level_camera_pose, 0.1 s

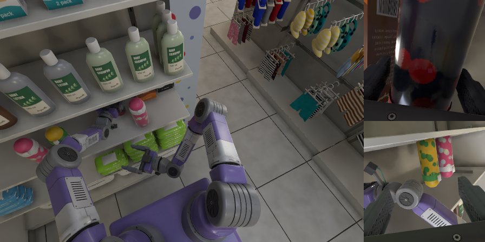R -244 839 294, -96 9 26, -26 0 -97, 94. L -358 793 610, 11 8 99, -99 0 11, 94. Camera 915, 0 86 50, 100 0 0
R439710323404509526474500403094 L411698403511508599401500511094

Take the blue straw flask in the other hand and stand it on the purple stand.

R439710324 L411698403510509599401500510057
